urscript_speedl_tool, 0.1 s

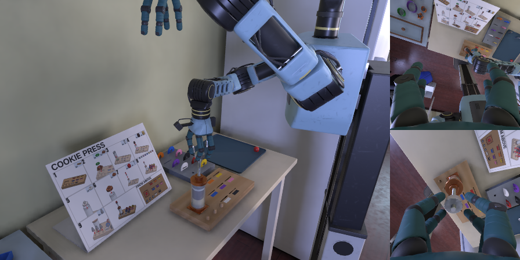R 28 488 896, 0 100 0, -43 0 90, 34, tips 19 -25 131, 19 25 131, -19 25 131, -19 -25 131. L -78 76 792, 0 100 0, 32 0 95, 112, tips 19 66 131, 19 -66 131, -19 -66 131, -19 66 131. Base. Camera 745, 1 41 91, 100 -2 0

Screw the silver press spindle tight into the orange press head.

speedl(in_tool([0.004, -0.014, 0.000, 0.00, 0.00, -1.22]), a=5) # right
rq_move(198) # right
set_thumb([0.000, 0.030, -0.010]) # right
set_index([0.000, -0.063, -0.020]) # right
set_middle([0.000, -0.050, -0.020]) # right
set_ring([0.000, 0.052, -0.020]) # right
speedl(in_tool([0.000, 0.000, 0.000, 0.00, 0.00, 0.00]), a=5) # left
rq_move(0) # left
set_thumb([0.000, 0.000, 0.000]) # left
set_index([0.000, 0.000, 0.000]) # left
set_middle([0.000, 0.000, 0.000]) # left
set_ring([0.000, 0.000, 0.000]) # left
set_base([0.000, 0.000, 0.00])
